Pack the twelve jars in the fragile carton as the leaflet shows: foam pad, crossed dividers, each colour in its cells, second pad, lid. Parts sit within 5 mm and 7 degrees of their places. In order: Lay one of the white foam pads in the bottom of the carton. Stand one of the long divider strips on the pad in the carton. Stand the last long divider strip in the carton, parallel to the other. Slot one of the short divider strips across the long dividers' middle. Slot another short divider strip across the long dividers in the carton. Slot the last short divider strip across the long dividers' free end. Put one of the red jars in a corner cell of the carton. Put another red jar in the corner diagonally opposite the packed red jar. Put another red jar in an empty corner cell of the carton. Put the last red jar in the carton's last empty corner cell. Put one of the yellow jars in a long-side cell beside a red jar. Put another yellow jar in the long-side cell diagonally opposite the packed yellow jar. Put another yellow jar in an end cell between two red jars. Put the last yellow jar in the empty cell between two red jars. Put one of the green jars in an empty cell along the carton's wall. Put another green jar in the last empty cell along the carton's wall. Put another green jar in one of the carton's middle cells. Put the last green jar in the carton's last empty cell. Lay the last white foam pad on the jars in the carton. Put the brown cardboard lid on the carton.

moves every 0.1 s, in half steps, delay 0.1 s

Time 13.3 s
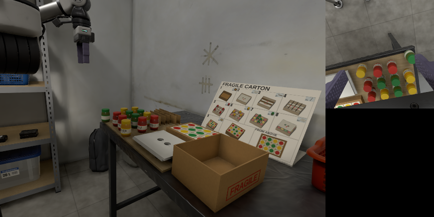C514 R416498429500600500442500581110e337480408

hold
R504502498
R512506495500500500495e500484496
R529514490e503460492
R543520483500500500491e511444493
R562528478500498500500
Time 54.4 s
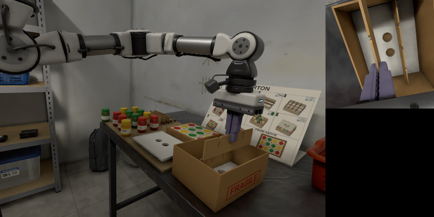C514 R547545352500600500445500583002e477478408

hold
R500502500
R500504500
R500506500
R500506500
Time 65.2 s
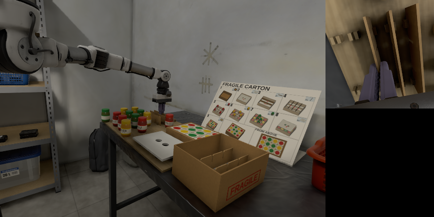C514 R501567488500600500420500440002e425491441

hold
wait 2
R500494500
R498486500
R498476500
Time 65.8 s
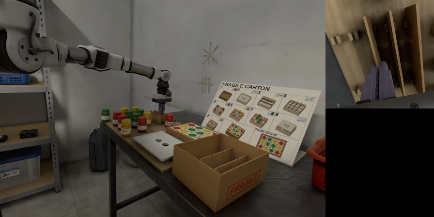C514 R501566488500600500420500440002e425491441

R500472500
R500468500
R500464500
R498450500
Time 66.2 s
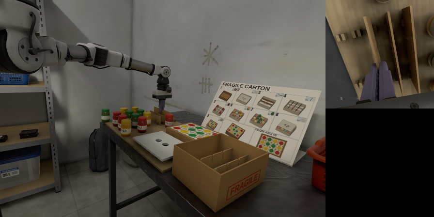C514 R501561488500600500420500440002e425488441

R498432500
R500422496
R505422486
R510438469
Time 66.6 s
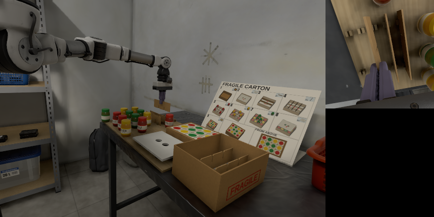C514 R501547488500600500420500440002e424482441

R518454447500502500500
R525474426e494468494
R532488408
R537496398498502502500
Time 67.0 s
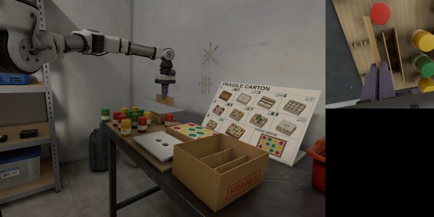C514 R505539476500600501420501440002e422475440

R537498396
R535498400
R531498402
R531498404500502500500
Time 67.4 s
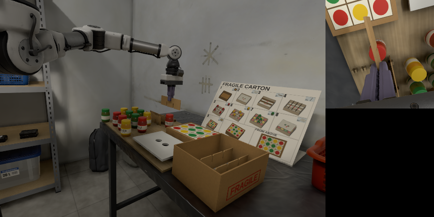C514 R512539456500600500419500441002e424471438

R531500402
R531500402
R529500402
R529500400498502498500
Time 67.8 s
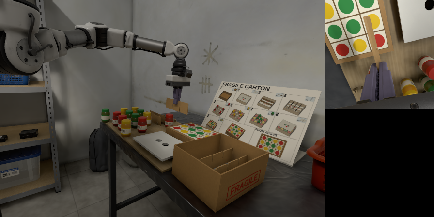C514 R518538436499600500419500442002e428468437

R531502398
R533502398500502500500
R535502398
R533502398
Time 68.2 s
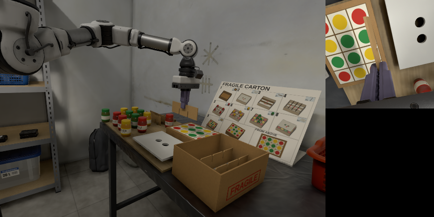C514 R525539416500600500418500443002e436467434

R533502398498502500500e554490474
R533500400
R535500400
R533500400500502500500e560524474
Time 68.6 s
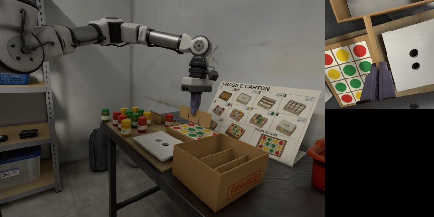C514 R532539396500600500418500443002e447465428

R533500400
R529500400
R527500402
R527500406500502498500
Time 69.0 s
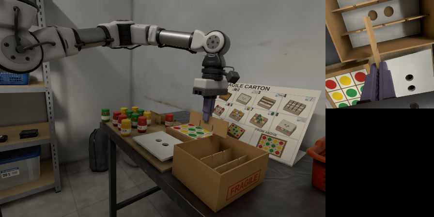C514 R538539375500600500417500444002e460468422

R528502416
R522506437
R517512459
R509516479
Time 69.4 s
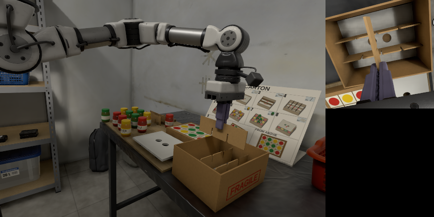C514 R543540360500600500417500445002e470469413

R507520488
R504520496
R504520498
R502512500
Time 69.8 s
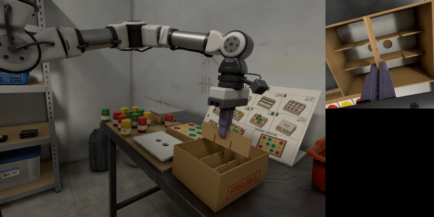C514 R544543358500600500417500445002e472471411

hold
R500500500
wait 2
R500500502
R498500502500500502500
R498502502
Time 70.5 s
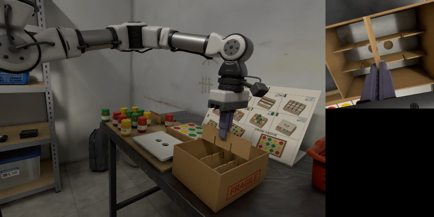C514 R545545358500600500417500445002e473472411

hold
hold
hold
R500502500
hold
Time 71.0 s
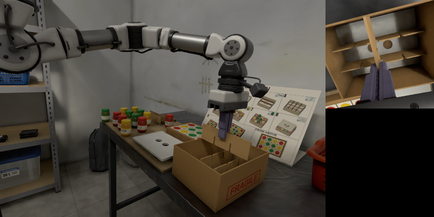C514 R544545358500600500417500445002e473472411

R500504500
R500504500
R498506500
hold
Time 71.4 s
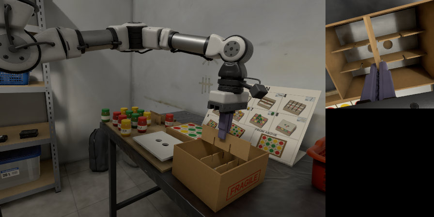C514 R544546358500600500417500445002e473472411

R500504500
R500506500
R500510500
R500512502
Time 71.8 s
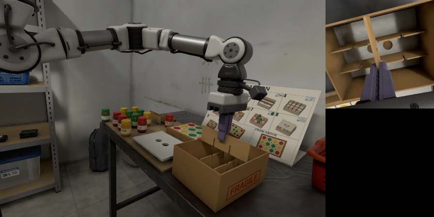C514 R544547358500600500417500445002e473473411

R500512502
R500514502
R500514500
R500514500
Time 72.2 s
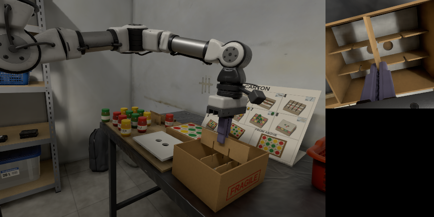C514 R544549358499600500417500445002e473474411

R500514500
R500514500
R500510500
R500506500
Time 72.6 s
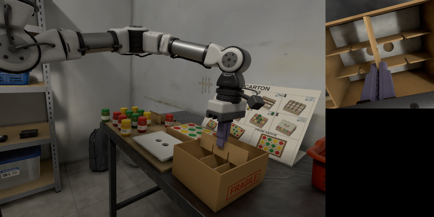C514 R544552358500600500417500445002e473475412

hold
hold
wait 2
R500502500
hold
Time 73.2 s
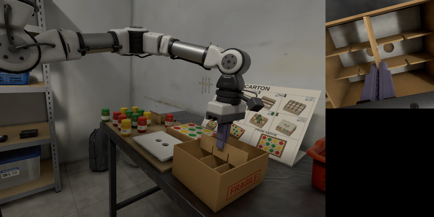C514 R544553358500600500417500445002e474476412

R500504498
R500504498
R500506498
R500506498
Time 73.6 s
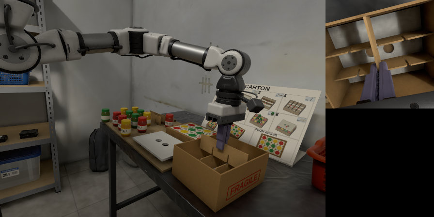C514 R544554358500600500417500445002e474476411

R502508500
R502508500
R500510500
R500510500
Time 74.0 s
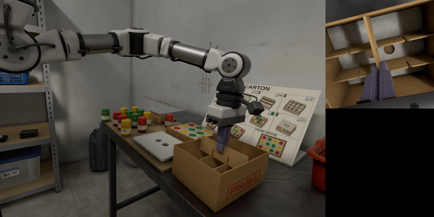C514 R544555358499600500417500445002e474477411

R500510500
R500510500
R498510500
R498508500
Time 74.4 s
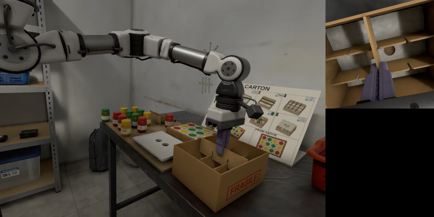C514 R544557358499600500417500445002e474478411

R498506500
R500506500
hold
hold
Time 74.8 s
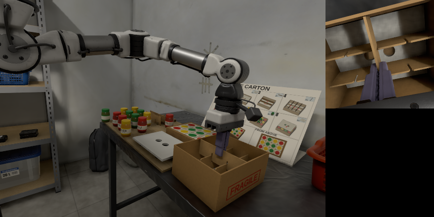C514 R544559358500600500417500445002e474478411

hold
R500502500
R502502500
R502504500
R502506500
